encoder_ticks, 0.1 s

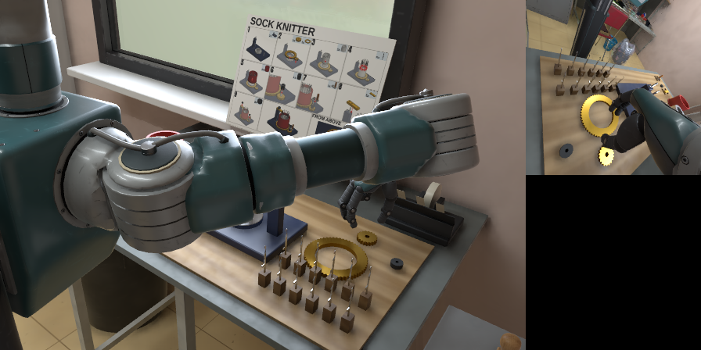R joints 101 47 -124 62 -38 90 58, 533 -301 112, 0 0 -100, -59 81 0, 46, tips 15 17 124, 24 77 126, 6 77 125, -10 40 66, -22 39 60. Torso joints 704. Base. Camera -275 -455 636, 79 38 -48, 45 -89 4
3192,2586,638,2755,1613,3070,2703,46,15,17,124,24,77,126,6,77,125,-10,40,66,-22,39,60,704,0,0,2048

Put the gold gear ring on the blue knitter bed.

3127,2578,662,2728,1596,3041,2676,43,15,16,124,24,74,126,6,75,125,-10,40,67,-21,39,59,705,0,0,2048
